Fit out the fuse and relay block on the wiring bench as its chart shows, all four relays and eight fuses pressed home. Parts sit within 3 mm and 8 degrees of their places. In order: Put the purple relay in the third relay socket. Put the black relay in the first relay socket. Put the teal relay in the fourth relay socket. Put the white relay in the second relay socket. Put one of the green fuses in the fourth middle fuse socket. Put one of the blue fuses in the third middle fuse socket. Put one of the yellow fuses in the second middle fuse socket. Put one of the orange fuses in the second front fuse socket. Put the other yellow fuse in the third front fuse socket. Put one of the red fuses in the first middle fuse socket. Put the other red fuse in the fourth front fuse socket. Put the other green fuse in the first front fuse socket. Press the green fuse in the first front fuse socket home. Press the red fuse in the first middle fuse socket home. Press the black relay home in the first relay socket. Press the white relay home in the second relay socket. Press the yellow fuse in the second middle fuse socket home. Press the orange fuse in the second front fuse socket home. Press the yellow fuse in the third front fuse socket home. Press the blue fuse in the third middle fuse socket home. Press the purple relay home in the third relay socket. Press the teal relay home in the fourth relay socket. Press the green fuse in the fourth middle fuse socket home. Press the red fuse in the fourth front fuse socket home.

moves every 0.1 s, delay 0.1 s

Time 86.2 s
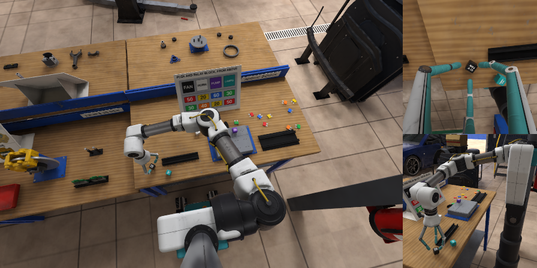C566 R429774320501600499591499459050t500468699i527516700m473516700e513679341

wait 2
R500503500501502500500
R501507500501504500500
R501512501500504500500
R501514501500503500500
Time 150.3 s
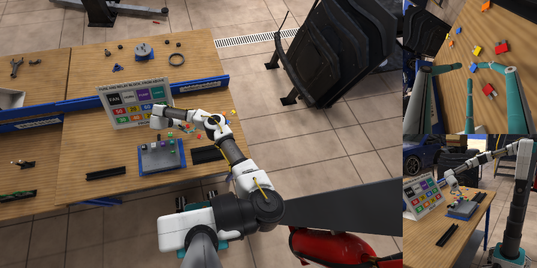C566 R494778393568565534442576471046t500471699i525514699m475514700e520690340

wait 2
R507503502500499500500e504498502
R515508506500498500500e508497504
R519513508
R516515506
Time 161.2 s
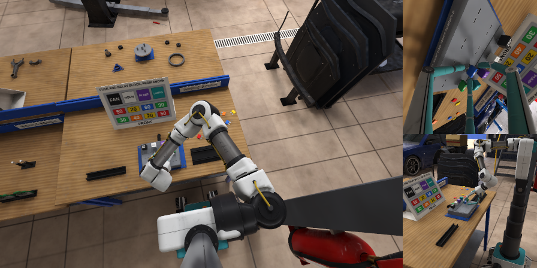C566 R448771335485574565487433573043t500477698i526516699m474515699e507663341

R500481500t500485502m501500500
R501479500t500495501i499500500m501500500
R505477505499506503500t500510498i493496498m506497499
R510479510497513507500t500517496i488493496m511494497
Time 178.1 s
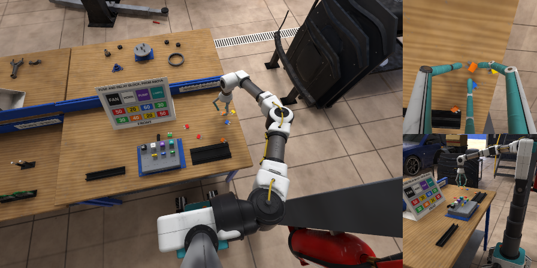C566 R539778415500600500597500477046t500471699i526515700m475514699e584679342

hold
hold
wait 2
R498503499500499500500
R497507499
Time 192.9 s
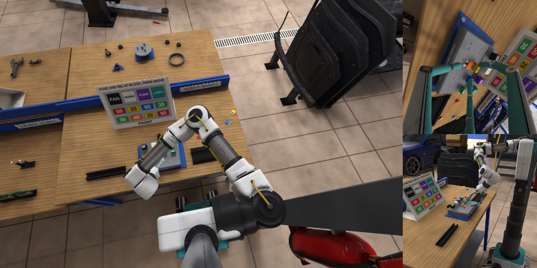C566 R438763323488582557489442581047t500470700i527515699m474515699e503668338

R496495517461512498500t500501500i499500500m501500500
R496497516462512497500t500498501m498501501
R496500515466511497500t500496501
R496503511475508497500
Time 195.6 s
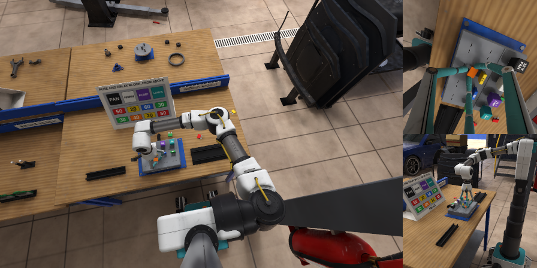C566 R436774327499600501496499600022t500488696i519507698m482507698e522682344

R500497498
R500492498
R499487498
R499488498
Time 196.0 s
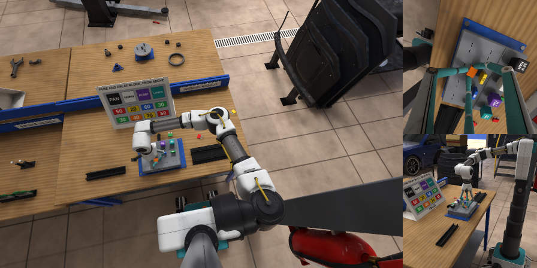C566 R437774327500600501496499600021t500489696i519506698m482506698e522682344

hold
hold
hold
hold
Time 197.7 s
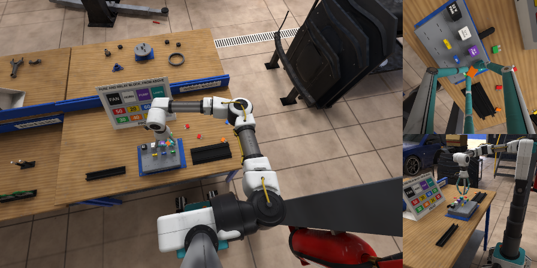C566 R457756348500600500576500565020t500489696i519506698m482506698e545674350

R532511534501539499500
R530516533501539500500
R529520532501539500500
R528525530501539500500
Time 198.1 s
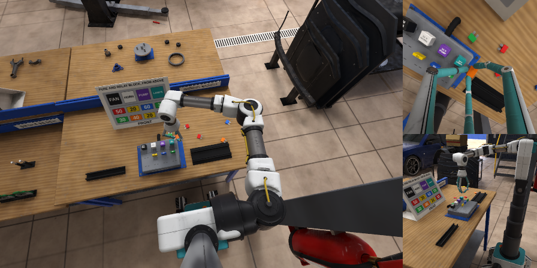C566 R467759360500600500597500526020t500489696i519506698m482506698e555676349

R526529528500539500500
R522534524500539500500
R518538520500538500500
R513539515501534499500
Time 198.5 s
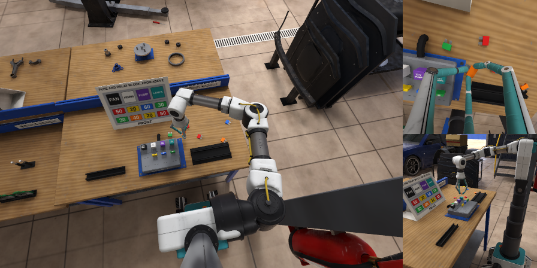C566 R476769369500600500598500481020t500489696i519506698m482506698e561681348

R509537509501529499500
R504531505501520500500
R502523502501512500500
R501515501501506500500
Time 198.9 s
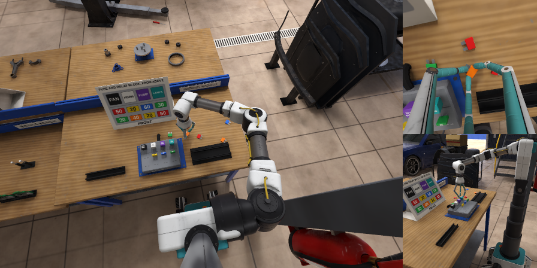C566 R480781374501600500586499449020t500489696i519506698m482506698e561687346

R500508500
R499503499500501500500t500496501i491500498m509500498
Rt500488503i500505501m500505501
R499498499t500483504i506508502m494508502
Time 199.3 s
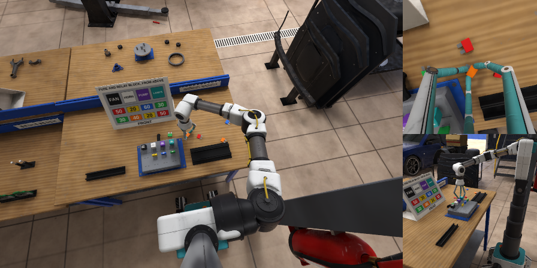C566 R480786374501600500583499444021t500488696i519506698m482506698e561689345

R500496499t500487502i506508501m493508501
R500490499i505505501m494505501
R500485499501500501500i502502500m497502500
R502481497504500506500
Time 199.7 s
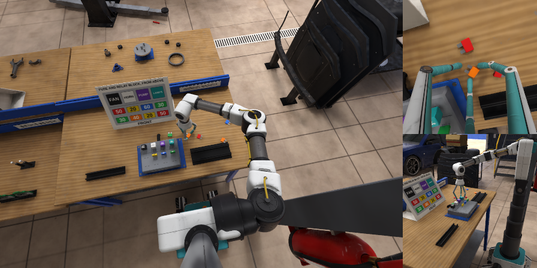C566 R480785374501600500583499444046t500471699i525515699m475515700e561689345

R505481496509500513500i500499500m500499500
R510483493515500522500
R513487491519500529500
R516492488523499535500
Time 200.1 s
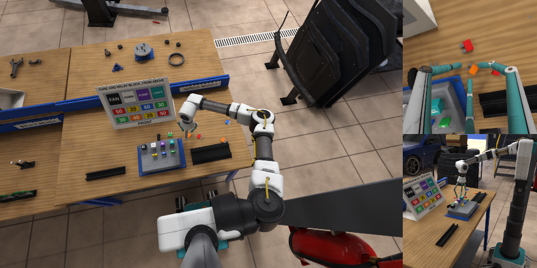C566 R481779374489599508582514445046t500470699i526515699m474515700e573687343

R517495487524499537500
R516498486523499535500
R514499487520499531500
R511503489515499523500
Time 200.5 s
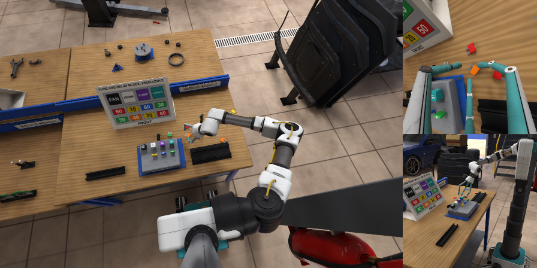C566 R483777373453582532568557454046t500470699i526514700m474514700e601692329

R508506491510499514500
R504506494505500507500
hold
hold
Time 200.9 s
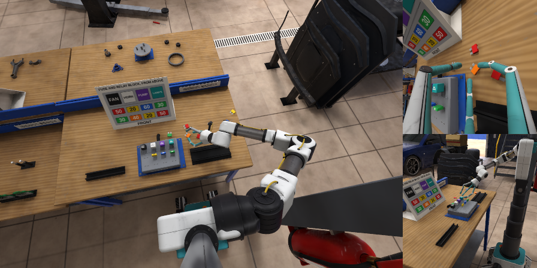C566 R485777371437566542555576464046t500470699i526514700m474514700e611697318

hold
hold
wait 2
R493503501
R488508504500501500500
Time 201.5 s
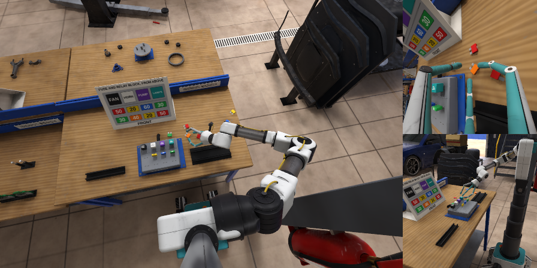C566 R485777371437565542554576464046t500470699i526514700m474514700e611698317

R485513505
R487516504
R492515503e491507502
R495512500t500503500i497499500m503499500e494504501
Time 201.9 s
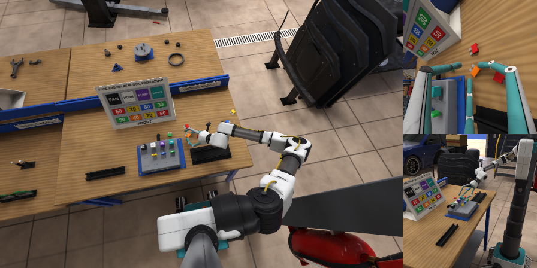C566 R482780373437565543554576464046t500470699i526514700m474514700e608701318

R498508499t500508500i493496500m508496500e497501500
R498505498i494497500m506497500e499501500
R499504498t500504499i494498499m506497499e500501500
R499503499t500508498i489495497m511495497
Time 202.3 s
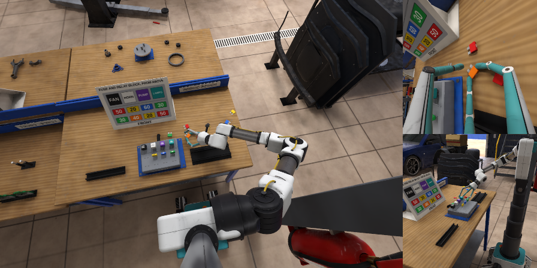C566 R480785374437565543553576464032t500477699i520510699m480510699e606703319

Rt500511497i484493495m516493495
R499502499m515495495
hold
hold
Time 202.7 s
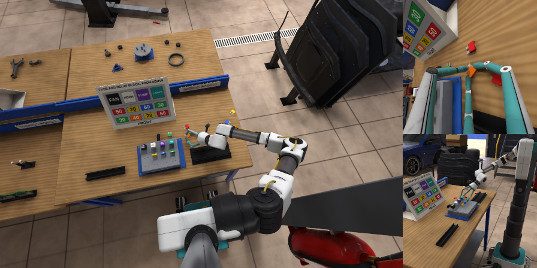C566 R481786373437565543554576463020t500488696i519505698m482505698e606704319

R498496499i485498496
R498491499
R498484499
R499478499
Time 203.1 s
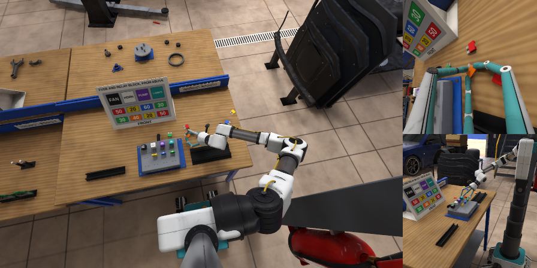C566 R480785373437565543554576464020t500489696i519504698m482504698e606704319

R499473499
R499472499
R499479499
R499487499
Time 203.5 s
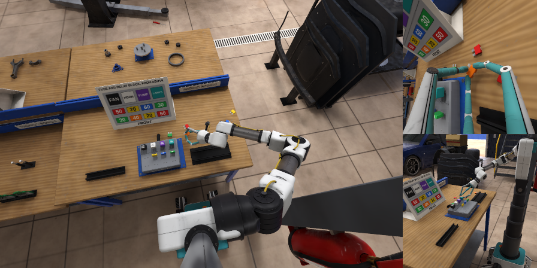C566 R480778373437565543554576464020t500489696i519504698m482504698e607701319

R499495498
hold
hold
hold
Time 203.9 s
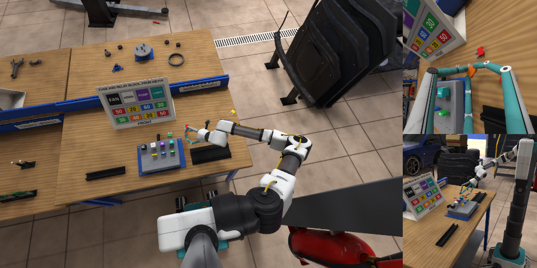C566 R480775373437565543554576464020t500489696i519504698m482504698e608699319

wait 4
R496492494503499498500e501494502
R495485488506496495500e501492503
R493480478512491489500
R494482469517486483500
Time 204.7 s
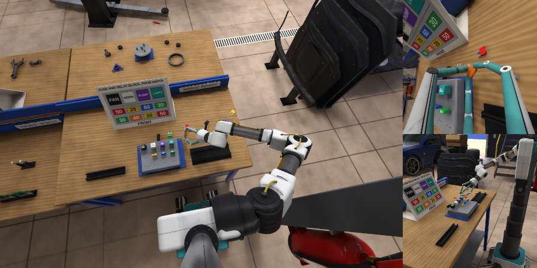C566 R479773371438565544557576468020t500489696i519504698m482504698e608699320

R495484460521481478500
R495487455524479474500
R495489453525477472500
R494490453525476471500e479497519
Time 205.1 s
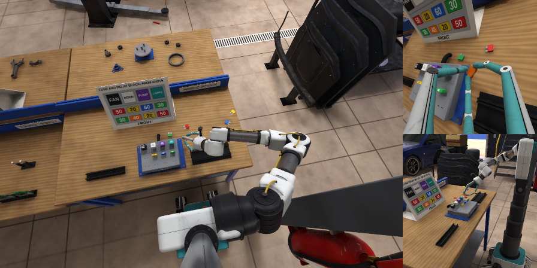C566 R478768359445568547577563499020t500489696i519504698m482504698e606698322

R492491454523475471500e471497523
R489492455523475470500e462498527
R485493457522475470500e450501529
R481495460521475469500
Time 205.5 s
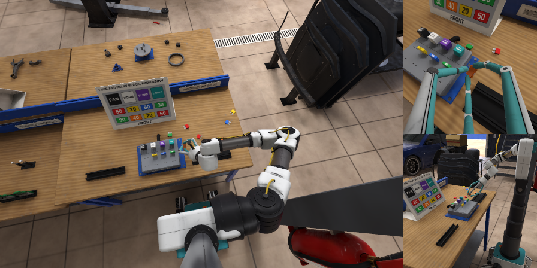C566 R477766345454572552588530536020t500489696i519504698m482504698e597697329

R475496464520474468500
R470496468519474467500
R465497472518474467500e407490527
R460498475517474467500e395472526
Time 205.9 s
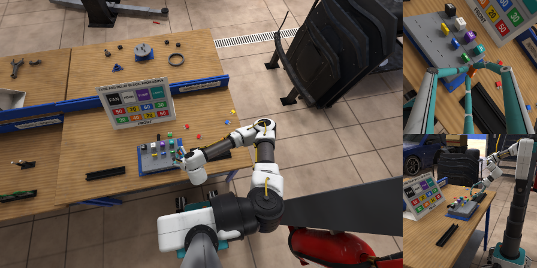C566 R470765334463574557576489564020t500489696i519504698m482504698e574698339

R457498479516474467500e385451521
R455498483516474467500e385443511
R453499485514474466500
R452500486513474466500
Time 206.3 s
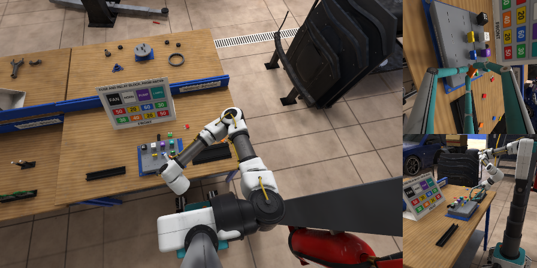C566 R457765328473574562543452576020t500489696i519504698m482504698e538687346

R454500486511475467500
R457501486510477470500
R464502485507482476500
R472504484504487483500
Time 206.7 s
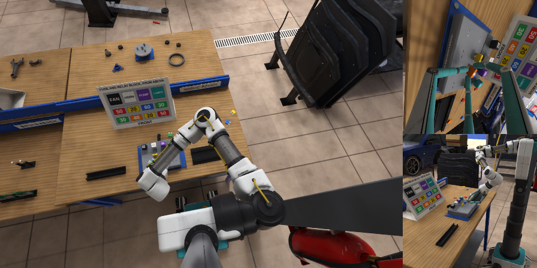C566 R444765324483574565500434575020t500489696i519504698m482504698e511676341

R482507487502493491500
R491509493
R497508497
R500506499
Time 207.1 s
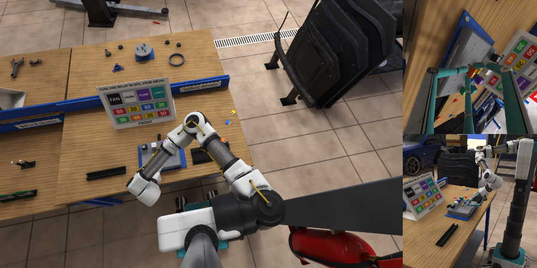C566 R438768321486574566486432572020t500489696i519504698m482504698e500676335

hold
hold
hold
hold
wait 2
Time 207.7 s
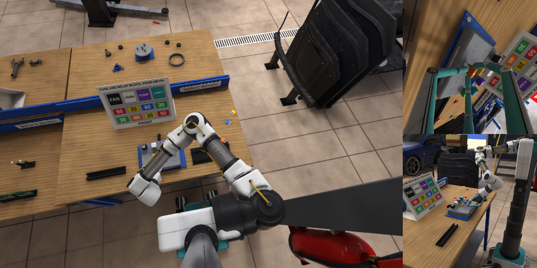C566 R438769321486574566486432572020t500489696i519504698m482504698e500677335

hold
R500498499t500498500i488499497m512499497
R500496499t500489502i497504499m503504499
R500494499t500480503i507510501m492510501
R499493498t500481502i510512501m489512501
R499491498t500489501i511509501m489509501
R499490498i505504501m495504501
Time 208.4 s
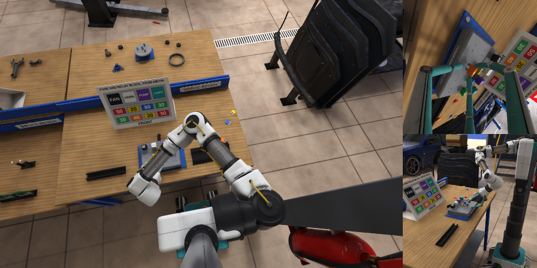C566 R438768321485574566486432572045t500469699i525514699m475514699e500676335

R500492498
R500495499m500499500
hold
hold
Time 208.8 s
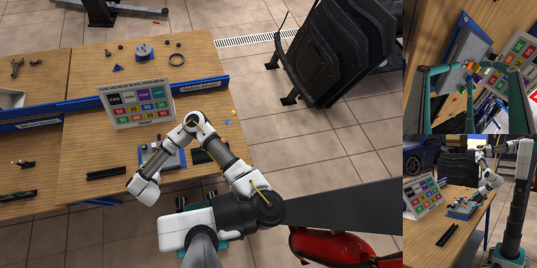C566 R438765321485574566486432572056t500466699i530518700m470518700e500674335

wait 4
R500499499
hold
hold
R500495502496500499500t500504500i496497499m504498500
R499492504490500498500
R499490509481500495500t500501500m502499500e533495520
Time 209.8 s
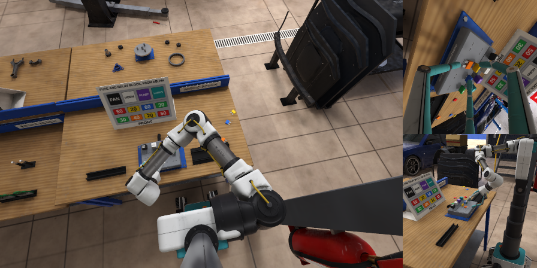C566 R438765321486575565486434574051t500468699i528516699m472516699e501674336

R498491512473500494500t500505499i492496499m507496499e544498523
R498493515466500493500t500502500i498499500m502499500e550504523
R497495517463500493500t500506499i494496499m508496498e549510519
R497498516463499493500t500498501i503502501m497502501
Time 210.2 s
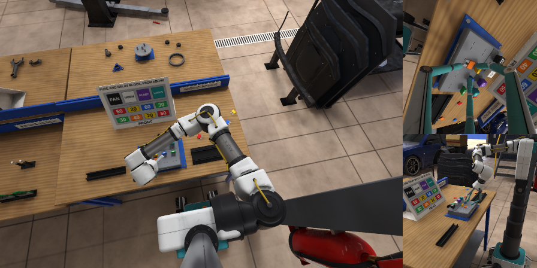C566 R438763323493592539482460590041t500472699i522513699m477513699e512673342

R496500515467499494500t500498501
R496503511475499496500
R497506507484500498500i502501500
hold
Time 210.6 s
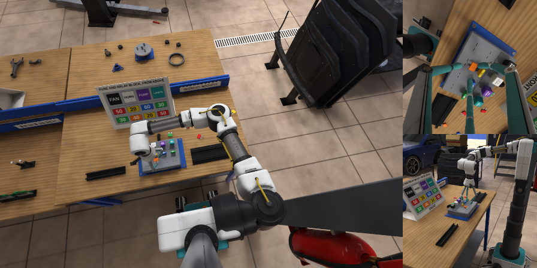C566 R438764325499600505480495598045t500471700i525515699m474515700e522677345

hold
R499501499
hold
hold
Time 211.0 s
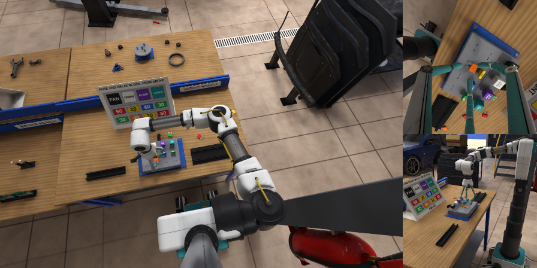C566 R437765326499600500480500598046t500471700i526515699m474515700e523680345

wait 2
R499503498
R499508498500499499500
R499515498
R499518499
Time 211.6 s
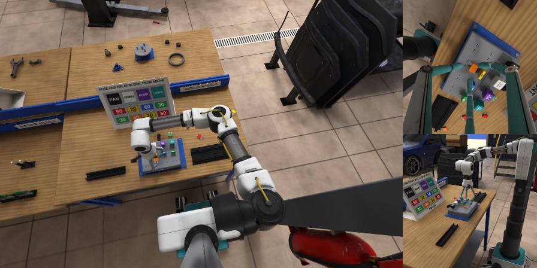C566 R437767326499600500480500598046t500471700i526515699m474515700e523680344

R499517499
R499514499t500503500i498499500m503498500
R499510499t500509500i493496500m508495500
R499506499t500511500i490494500m510494500
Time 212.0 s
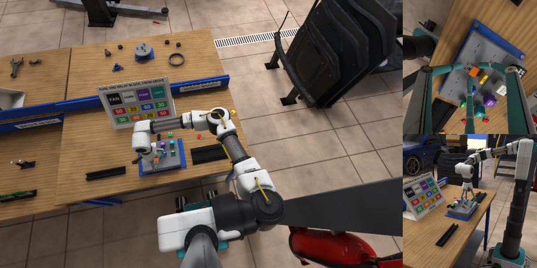C566 R437772325500600500479500598045t500472700i525515699m475514700e523683343

R499503500t500504499i495497499m506497498
R499502499t500506498i491495497m510495497
R499502499t500509496i485492494m516492494
R500502499t500509497
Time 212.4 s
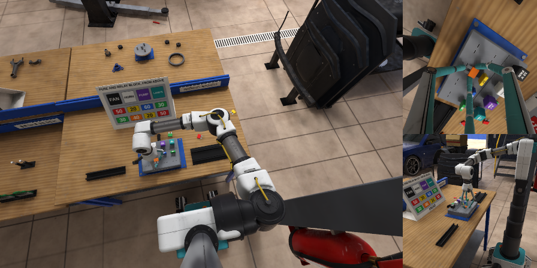C566 R437774326500600500479500598028t500482699i519510699m481509699e522684343

hold
R500501498
R500499498
R500496498500500500500
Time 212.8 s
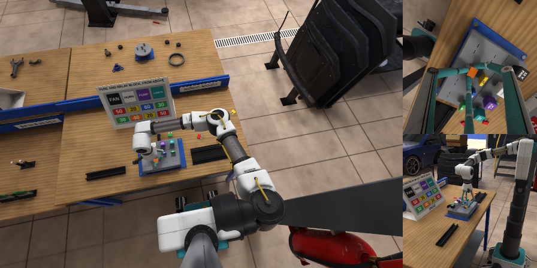C566 R437774326500600501479499598020t500490696i519506698m482506698e522684343

R500492498
R499487499
R499489499
R499493499
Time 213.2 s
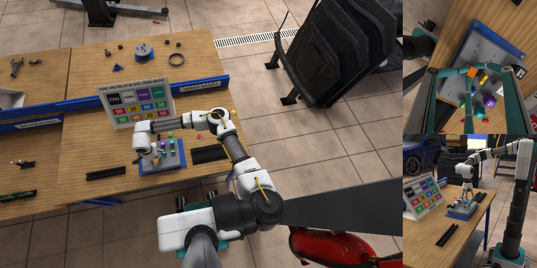C566 R437772326500600500479499598019t500490696i519506698m482506698e523683344

hold
hold
hold
R503490502500501500500
R509482507500504500500
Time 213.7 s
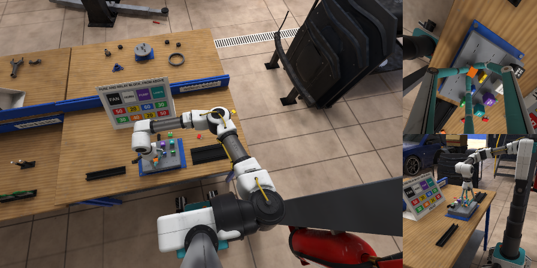C566 R437771326500600500479500598019t500490696i519506698m482506698e523682344

R523476516500509500500
R537477523500515500500
R550482530500519500500
R559488534500522500500
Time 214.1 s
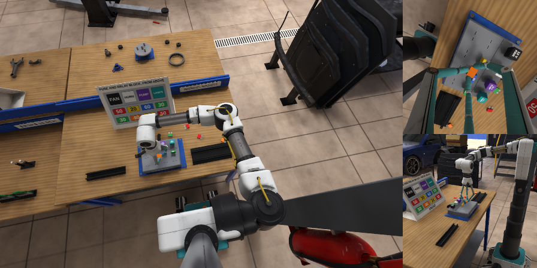C566 R446764331500600500490499600019t500490696i519506698m482506698e530679347

R563496538500524500500
R564503539500525499500
R562511540500525499500
R560519539500524499500
